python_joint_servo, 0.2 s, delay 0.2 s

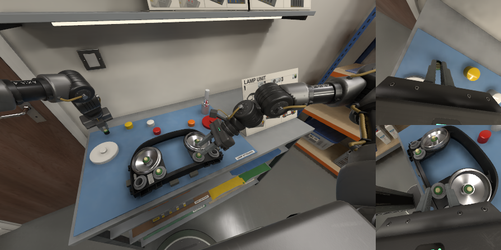R joints 110 55 -115 134 -33 8 -92, 413 -151 110, 6 68 -73, 99 -12 -4, 34. L joints 109 21 -126 76 -62 5 -9, 689 287 63, 30 15 -94, 44 -90 0, 12. Torso joints 668. Base. Head -14 43. Camera 132 -19 519, 71 -18 -68, -25 -97 0
right.servo_j([1.919, 0.966, -2.002, 2.333, -0.584, 0.139, -1.603])
right.gripper.move(0.034)
left.servo_j([1.905, 0.368, -2.204, 1.323, -1.088, 0.082, -0.150])
left.gripper.move(0.012)
torso.move(0.668)
base.move(0.000, 0.000, 0.000)
head.move(-0.249, 0.750)

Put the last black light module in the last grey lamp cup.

right.servo_j([2.063, 1.064, -2.052, 2.356, -0.739, 0.044, -1.362])
left.servo_j([2.002, 0.373, -2.103, 1.621, -1.271, 0.108, 0.334])
left.gripper.move(0.000)
head.move(-0.250, 0.748)
